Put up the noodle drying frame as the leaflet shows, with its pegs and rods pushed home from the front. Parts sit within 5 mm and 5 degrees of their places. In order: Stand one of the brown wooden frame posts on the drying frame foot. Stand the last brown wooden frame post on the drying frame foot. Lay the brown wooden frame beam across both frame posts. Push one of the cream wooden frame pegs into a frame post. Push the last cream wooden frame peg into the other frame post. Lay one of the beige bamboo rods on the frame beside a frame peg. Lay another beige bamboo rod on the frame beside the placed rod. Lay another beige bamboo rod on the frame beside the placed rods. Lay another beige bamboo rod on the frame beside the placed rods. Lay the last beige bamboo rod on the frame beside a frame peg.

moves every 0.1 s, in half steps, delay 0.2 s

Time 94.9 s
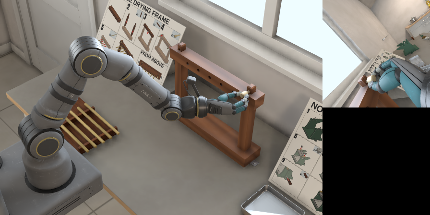C541 R558745541577503563563500422009t512526604i518550606m503546605e452692519

hold
hold
R500500500
hold
hold
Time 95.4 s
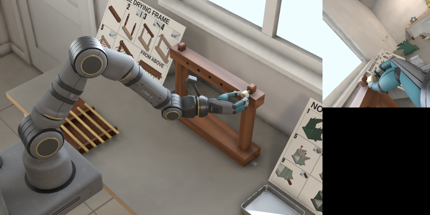C541 R559745541577503563563500422009t512526604i518550606m503546606e452692520

hold
Rt502509498i499491497
Rt501503499i500497499
Rt500499500i500501500m500501500
Rt500499500i500501500m500502500
Rt500498500i500502500m500503500
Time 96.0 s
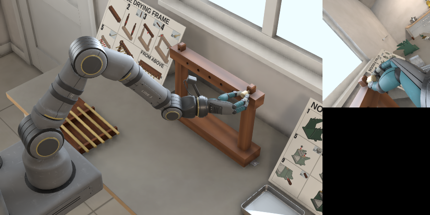C541 R558745541577503563563500422011t512525604i518551606m503546606e452692519

Rt500498500i500502500m500503500
Rt500495500i500506500m500507500
Rt501490500i500510500m500515500
Rt501492500
Rt500496500
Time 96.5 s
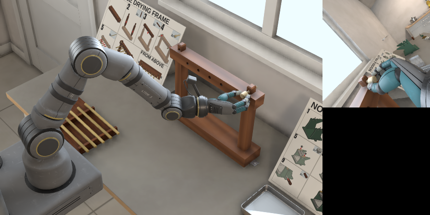C541 R558745541577503563563500423024t512519604i518558606m503555606e452692519

hold
hold
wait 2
R491500490
R479500480
R465500468
